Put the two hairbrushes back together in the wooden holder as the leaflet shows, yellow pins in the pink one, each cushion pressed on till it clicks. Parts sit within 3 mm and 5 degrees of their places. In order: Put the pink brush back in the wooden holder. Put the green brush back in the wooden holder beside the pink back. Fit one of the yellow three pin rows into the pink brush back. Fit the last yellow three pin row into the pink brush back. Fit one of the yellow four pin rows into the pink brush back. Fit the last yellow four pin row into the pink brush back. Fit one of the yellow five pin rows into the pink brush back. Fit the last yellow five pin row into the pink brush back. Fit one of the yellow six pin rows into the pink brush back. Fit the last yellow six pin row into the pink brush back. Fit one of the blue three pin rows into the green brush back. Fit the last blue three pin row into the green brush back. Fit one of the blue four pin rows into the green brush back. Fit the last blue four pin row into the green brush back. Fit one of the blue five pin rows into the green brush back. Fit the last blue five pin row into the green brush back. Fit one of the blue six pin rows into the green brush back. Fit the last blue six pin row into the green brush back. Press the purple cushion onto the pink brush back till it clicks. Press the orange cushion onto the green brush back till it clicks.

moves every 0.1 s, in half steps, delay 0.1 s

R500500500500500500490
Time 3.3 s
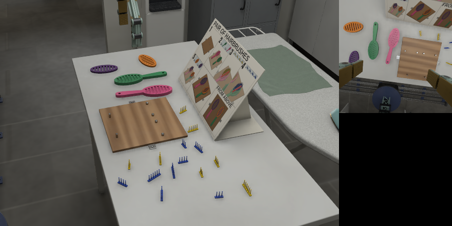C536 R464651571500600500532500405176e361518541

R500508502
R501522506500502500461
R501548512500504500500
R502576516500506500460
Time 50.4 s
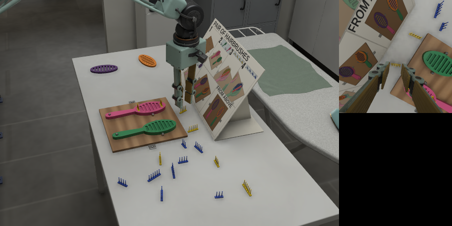C536 R514708552500600500424500435036e417570510

R500524500
R500518500
R500512500
hold
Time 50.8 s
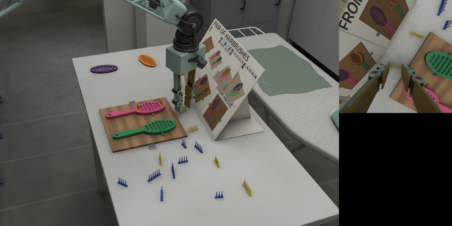C536 R513713552500600500424500435036e418572511

R500502500
R500502500500500500463
hold
hold
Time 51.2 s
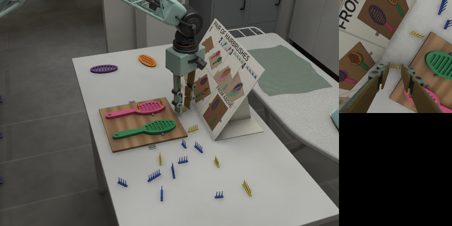C536 R513713552500600500424500435036e418572511

hold
hold
hold
hold
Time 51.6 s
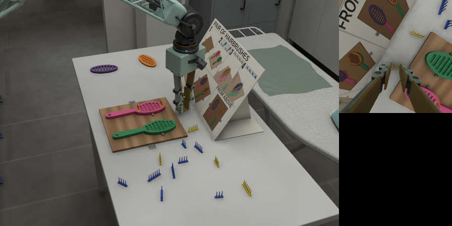C536 R513713552500600500424500435025e418572511

hold
R500486500
R500470500
R496450501
R492444502
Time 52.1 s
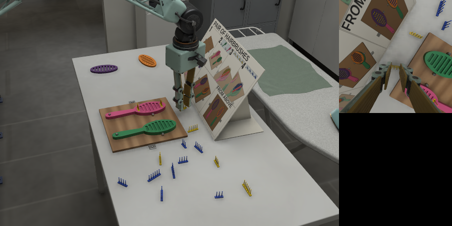C536 R513707552500600501424501435025e416569510

R486452502498496500500
R482470501498490500500
R480486503500478502500
R480490503500468502500
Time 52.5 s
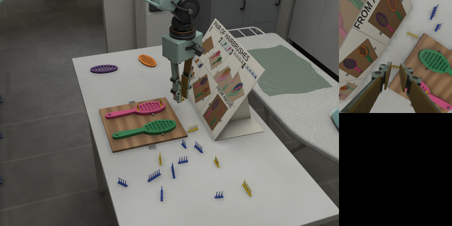C536 R510700552501600500430501428025e412562510

R480494503500464502500
R480496503499464502500
R480496501498464500500
R480498503500464500500
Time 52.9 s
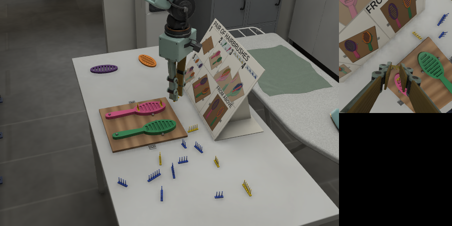C536 R505699552500600500452500412025e410559510

R480498501500466502500
R480500501500466502500
R480500501500464502500
R478500502500464500500
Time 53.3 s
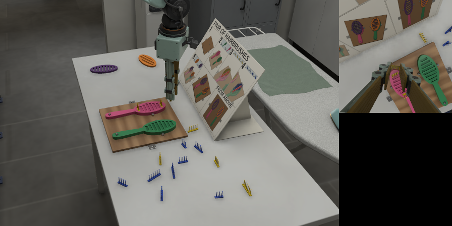C536 R501699553500600501477500403025e408556510

R480500503500464500500
R480500503498464500500
R480502503499464502500
R478502502499464502500
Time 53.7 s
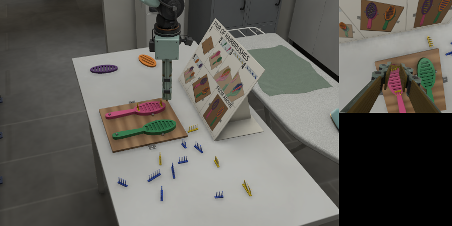C536 R497699553500600500504500400025e405553511

R478502502500464502500
R480502503500466500500
R478506503500474500500
R476512502500482500500
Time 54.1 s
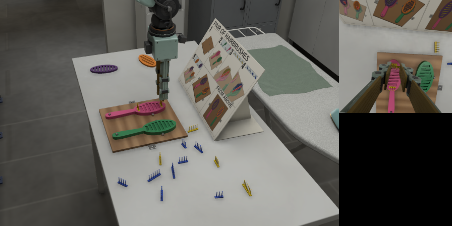C536 R492700554500600500528500404025e403551511

R480516503500490500500
R488516501
R496510501
R498504499500500502500
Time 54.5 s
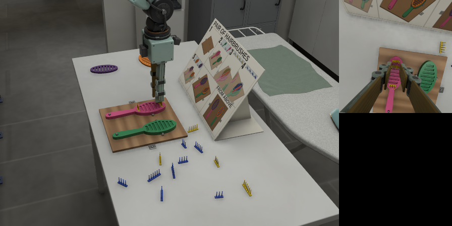C536 R489703554500600500532500405025e402550512

hold
R500500500
hold
hold
R500508500
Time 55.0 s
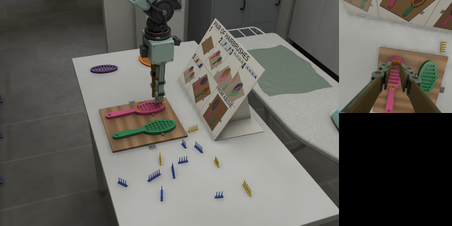C536 R489703554499600500532500405025e403550512

R500516500
R500520500
R500514500
R502510500
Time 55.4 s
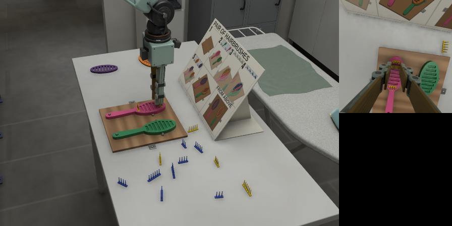C536 R489706554499600500532500405025e404552512

R500510500
R500510500
R500508500
hold
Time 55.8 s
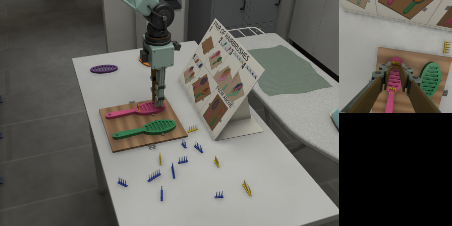C536 R489708554499600500532500405025e405553513

hold
hold
R500502500500500500516
hold
hold
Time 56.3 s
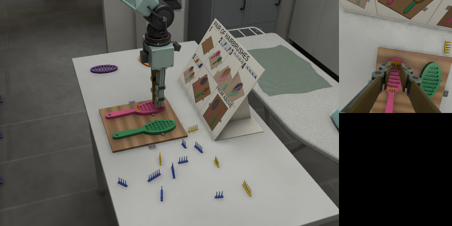C536 R489708554499600500532500405029e405553513

hold
hold
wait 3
R500486500
R501470498
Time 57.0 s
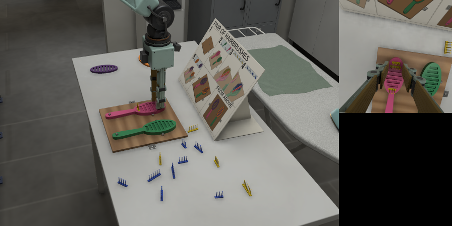C536 R489708554499600500532500405041e404553513

R510452483
R524446465
R540462440
R554486420
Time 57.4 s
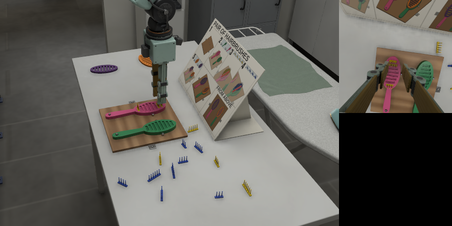C536 R492698549500600500532500405041e404549507

R562502410500502500500
R562502410
R560502410
R560504410500502498497
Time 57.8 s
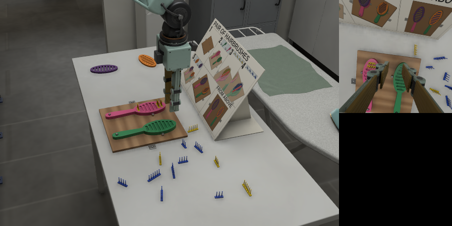C536 R505698531499600501531501405041e411553496

R560504410
R560502410
R560504410
R560502410498502499500
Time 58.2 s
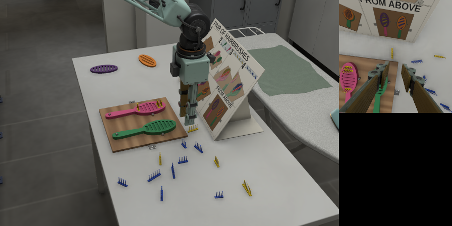C536 R518698512499600501531501405038e418559485

R562504412
R562504412
R557508415
R552516421499502496500
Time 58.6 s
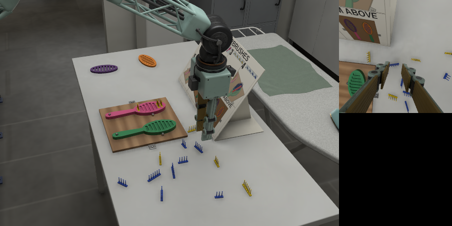C536 R531699493498600501530501405038e426569475

R540532440
R526540463
R514538484
R505526495
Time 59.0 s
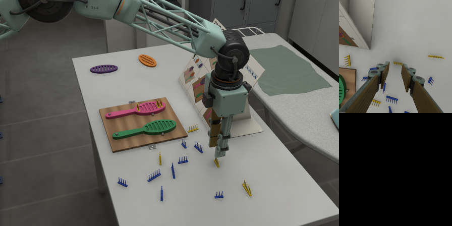C536 R539705482499600501529502404038e431577469

R500512500
hold
hold
R498510500
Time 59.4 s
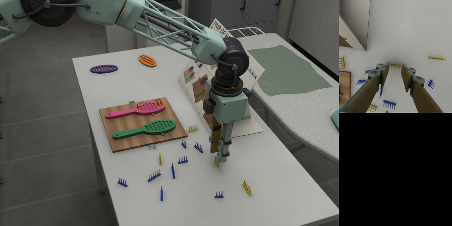C536 R539708481500600500529501404038e431577470

R498522499500502500500
R498528499
R500524500
R500516500
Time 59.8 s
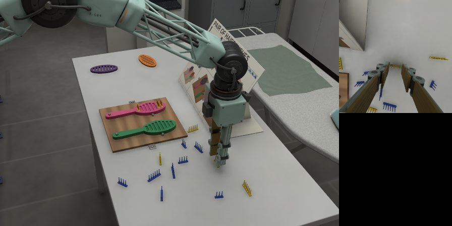C536 R538712481500600500528501404038e432579470

R502510500
R500504500
hold
R500500500500500500462
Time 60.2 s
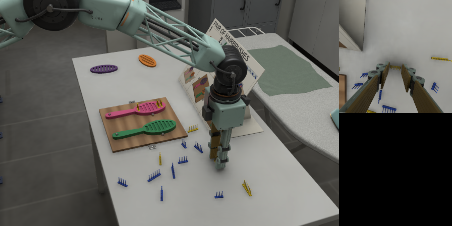C536 R538714481500600500528500404038e432580470

hold
hold
hold
hold
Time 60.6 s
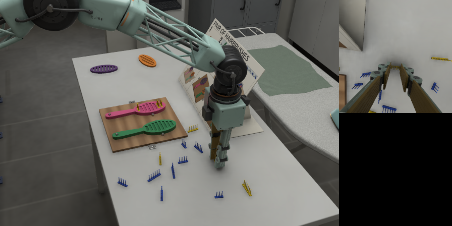C536 R539714481500600500528500404026e432580470

hold
hold
hold
R500486500
R499466502
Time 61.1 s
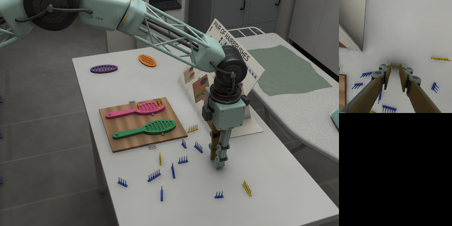C536 R539713481500600500528500404025e432579470

R490438511
R481424521
R456440544
R435472568499498502500
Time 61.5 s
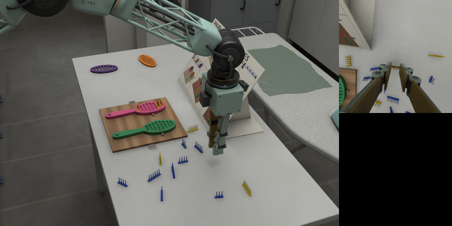C536 R534700486501600501528501404025e426568472

R424494581
R422498584
R422498582
R424498581501498504500
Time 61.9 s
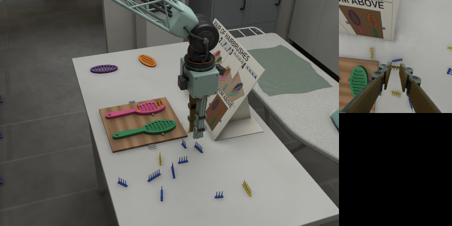C536 R517699503501600499529499404025e416555482

R424498581
R422500582
R422500582501498504500
R424500581
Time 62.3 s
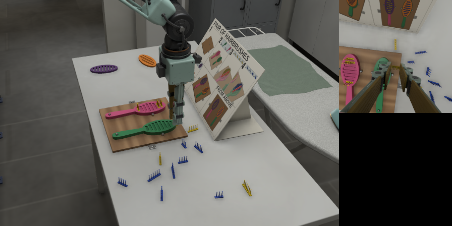C536 R501699520501600499530499405025e407547492

R424500583
R424500581501498504500
R426500581
R427502576503498503500
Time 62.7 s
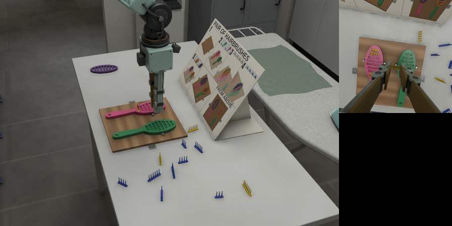C536 R485699538501600499531499405025e399541503

R438510565
R453516549
R474520529
R489520513
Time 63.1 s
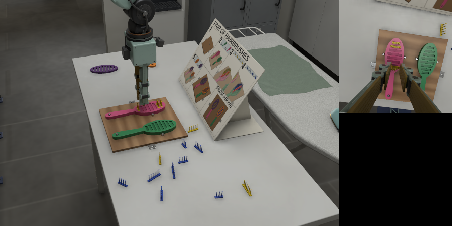C536 R474702549500600499532499405025e394540509

R497514503
hold
hold
R502508500
